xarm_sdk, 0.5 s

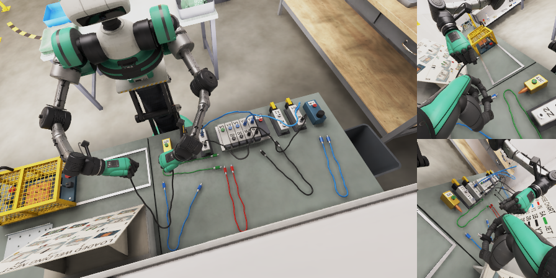R 547 -91 214, 15 2 -99, -14 99 0, 1, tips 19 35 106, 19 57 107, 7 45 63, -10 43 56, -22 42 51. L 546 89 210, -13 0 -99, 0 100 0, 2, tips 18 -34 106, 20 -58 108, 7 -45 63, -10 -42 56, -22 -42 51. Base. Camera 888 234 992, -46 3 -89, 25 96 -9
right.set_servo_cartesian([546.9, -91.2, 213.8, -179.9, 8.9, -171.9])
right.set_gripper_position(11)
right.move_thumb(18.5, 34.5, 105.8)
right.move_index(18.6, 57.0, 107.0)
right.move_middle(6.8, 44.5, 62.8)
right.move_ring(-10.5, 42.5, 56.0)
right.move_little(-21.8, 41.6, 51.2)
left.set_servo_cartesian([545.9, 88.7, 210.0, 180.0, -7.4, 179.8])
left.set_gripper_position(20)
left.move_thumb(18.3, -34.4, 106.2)
left.move_index(19.9, -58.4, 107.7)
left.move_middle(6.7, -45.1, 62.7)
left.move_ring(-10.2, -42.4, 56.0)
left.move_little(-21.8, -41.5, 50.8)
base.move(0.0, 0.0, 0.0)

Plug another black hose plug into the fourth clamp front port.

right.set_servo_cartesian([546.7, -91.3, 223.8, -179.7, 8.4, -171.8])
right.set_gripper_position(0)
right.move_thumb(20.6, 49.6, 97.7)
right.move_index(21.6, 43.0, 98.8)
right.move_middle(6.8, 44.6, 62.8)
right.move_ring(-10.7, 42.8, 55.7)
right.move_little(-21.3, 41.6, 51.2)
left.set_servo_cartesian([546.2, 89.1, 220.2, 179.6, -7.7, 179.8])
left.set_gripper_position(0)
left.move_thumb(18.5, -40.0, 103.2)
left.move_index(19.7, -51.3, 103.2)
left.move_middle(6.7, -45.1, 62.1)
left.move_ring(-10.8, -43.0, 55.4)
left.move_little(-21.5, -41.9, 50.3)
base.move(0.0, 0.1, 0.0)
